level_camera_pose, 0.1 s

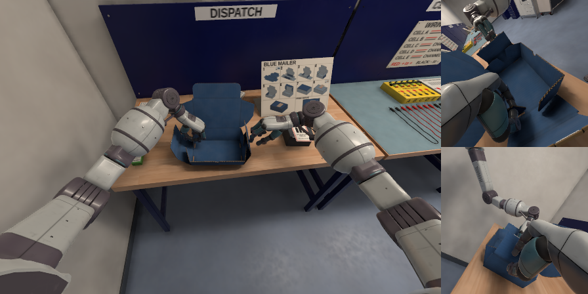R 159 587 543, -52 86 -1, -86 -52 -1, 9, tips 21 37 153, 23 78 155, 9 54 93. L -131 647 601, -13 99 6, -99 -13 -2, 0, tips 25 -46 132, 29 -65 135, 9 -55 80. Base. Camera 694, 0 76 65, 100 0 0
R540647386448586499414448499009t500500500i500500500m500500500 L467662400487599506401487498000t500500500i500500500m500500500 B500500500

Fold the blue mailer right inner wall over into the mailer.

R533648386442581499419442499009i499500500 L467665398480598506402480498000t502486492i502516490
